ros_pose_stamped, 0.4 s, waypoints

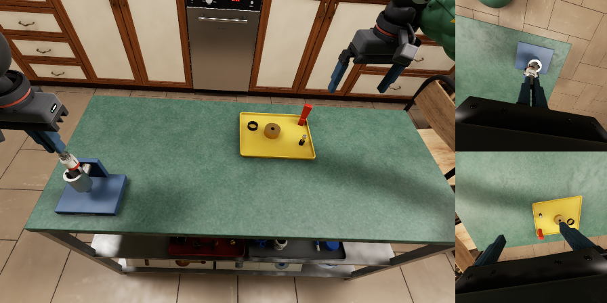R 722 -159 280, 0 0 -100, 0 100 0, 110. L 600 490 228, 0 0 -100, 8 100 0, 6. Camera 301 181 619, 58 -7 -81, -5 -100 5
right_pose: {position: {x: 0.7216, y: -0.1589, z: 0.2799}, orientation: {x: 0.000, y: -1.000, z: 0.001, w: 0.001}}
right_gripper: {position: 0.1100}
left_pose: {position: {x: 0.6002, y: 0.4900, z: 0.2277}, orientation: {x: -0.039, y: -0.999, z: 0.002, w: 0.000}}
left_gripper: {position: 0.0055}

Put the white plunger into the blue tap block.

right_pose: {position: {x: 0.7219, y: -0.1591, z: 0.2796}, orientation: {x: 0.000, y: -1.000, z: 0.001, w: 0.000}}
left_pose: {position: {x: 0.5950, y: 0.4989, z: 0.2268}, orientation: {x: -0.039, y: -0.999, z: 0.000, w: 0.001}}
left_gripper: {position: 0.0001}
